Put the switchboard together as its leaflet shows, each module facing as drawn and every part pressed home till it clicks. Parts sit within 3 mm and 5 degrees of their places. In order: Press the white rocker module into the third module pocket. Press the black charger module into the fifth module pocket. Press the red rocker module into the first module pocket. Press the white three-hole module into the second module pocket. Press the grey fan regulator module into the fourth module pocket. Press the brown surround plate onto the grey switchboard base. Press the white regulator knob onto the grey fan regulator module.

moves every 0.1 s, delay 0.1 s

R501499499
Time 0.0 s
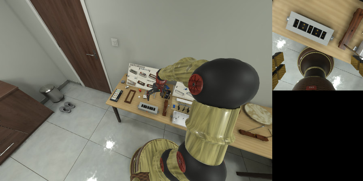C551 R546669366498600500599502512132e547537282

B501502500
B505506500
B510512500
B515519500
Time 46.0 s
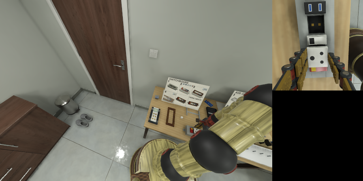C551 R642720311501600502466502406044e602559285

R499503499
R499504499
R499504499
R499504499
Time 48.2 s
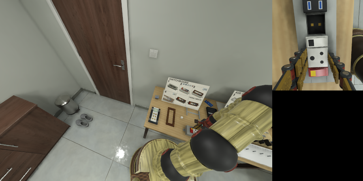C551 R642725310501600502466502406044e604562286

hold
R499500498500500500515
R499500498500500500512
hold
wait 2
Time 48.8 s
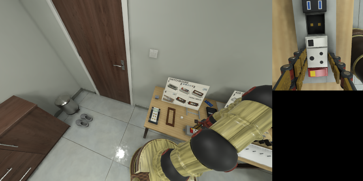C551 R642725310501600501466502406053e604562287

R499497500
R498489501
R495481503500500500511
R484480513500499500500
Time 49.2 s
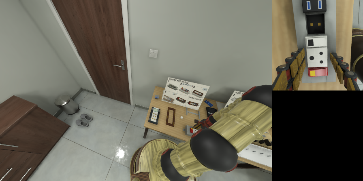C551 R641722311501600501466502406056e602559286

R472485525500498500500
R462490536500498500500
R457494542500498500500
R454496543
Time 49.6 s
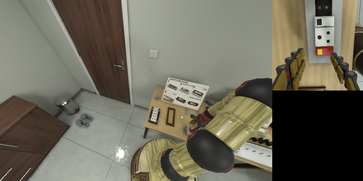C551 R629717323501600501468501405062e591556293

R453497543501498501500
R453497543
R454498544501498501500
R456498545
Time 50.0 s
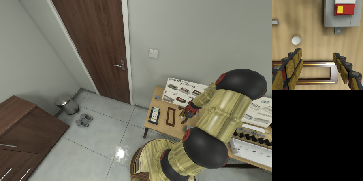C551 R612716339502600501470501405067e583556299

R459498547501498501500
R463497550
R466496552501498501500
R468496553
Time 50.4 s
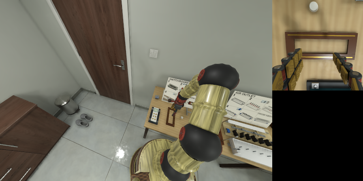C551 R594716362502600500473501404067e571559312

R470496554501498501500
R472496555
R473496555502498501500
R473496556
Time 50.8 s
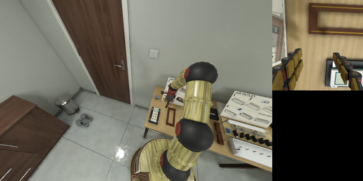C551 R583715381501600500475501403067e566564320

R474496555501498501500
R477498550
R481501543501498500500
R485505531
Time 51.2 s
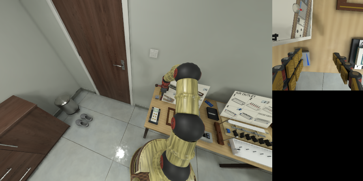C551 R571714406501600500478501402067e559575333

R490508521
R495510510501499501500
R498509503
R500505499
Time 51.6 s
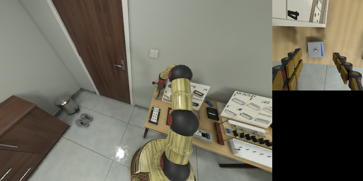C551 R568718414501600500480501402067e558579337

R500501498501500500500
hold
hold
hold
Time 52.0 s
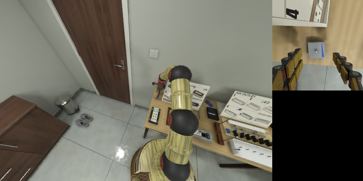C551 R567720414500600501480501402067e558580337

hold
R500498500
R501498500
hold
R500499499
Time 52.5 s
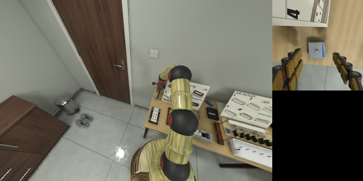C551 R568720415500600501480501402067e558580337

Re499501506
hold
R500503499
R501510499
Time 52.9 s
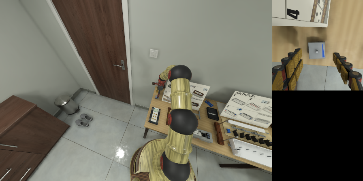C551 R568720415500600501480502402067e558580338

R501517499
R501519500
R500517500500500500474
R499512499
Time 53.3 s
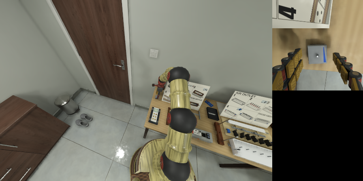C551 R568727415500600501480501402067e559585340

R499507498
hold
R500499498
R500499499501500500468
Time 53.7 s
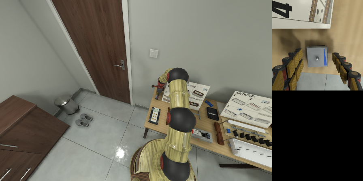C551 R568731415500600501480501402062e559587342

hold
hold
hold
hold
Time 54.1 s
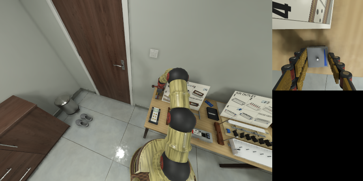C551 R568731415500600502480502402044e559587342

hold
hold
hold
R500488499
R501477497500499500500
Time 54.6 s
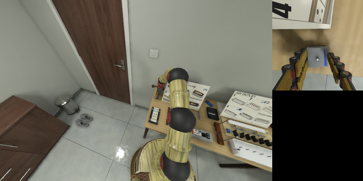C551 R568730415500600502480502402044e559586341

R506466492500494500500
R511464483499488500500
R520469472499481500500
R528479463499476500500
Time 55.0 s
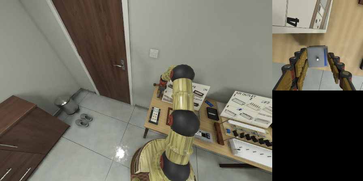C551 R572717410500600502492502400044e560578336

R532488459500472500500
R532492460500469500500
R532495459499468499500
R534494460499468499500
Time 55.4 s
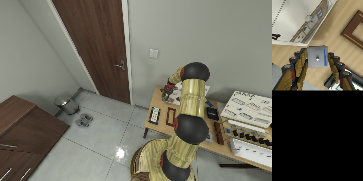C551 R585713394499600503534503406044e566568326

R534494458499468499500
R534493457499467500500
R533494457499467499500
R533496457499468499500
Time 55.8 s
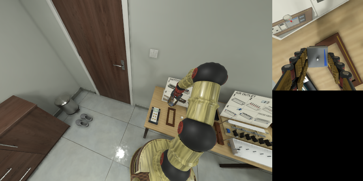C551 R602711375498600502578503437044e575561314

R533497457499468499500
R533496457500467500500
R533496457500467499500
R534497457499468499500
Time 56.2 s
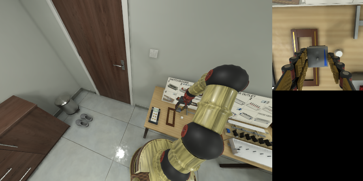C551 R616710357497600501598503480044e583557304

R534497458499468499500
R534498459499467499500
R534499459500467499500
R533500458499468499500
